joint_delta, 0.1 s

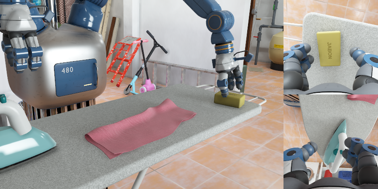R joints 16 37 4 87 -27 54 1, 518 -322 1084, 0 0 -100, 100 2 0, 53, tips 0 -39 116, 15 36 117, -15 37 117. L joints 7 69 -15 55 -9 38 98, 664 303 941, 24 6 -97, 24 -97 0, 77, tips 0 51 116, 15 -49 117, -15 -49 117. Torso joints 313. Camera 1160 -531 1204, -71 63 -30, 66 75 1

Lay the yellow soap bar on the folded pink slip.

R500499500501500500500501t500500500i500500500m500500500 L510527500482502488497501t500500500i500500500m500499500
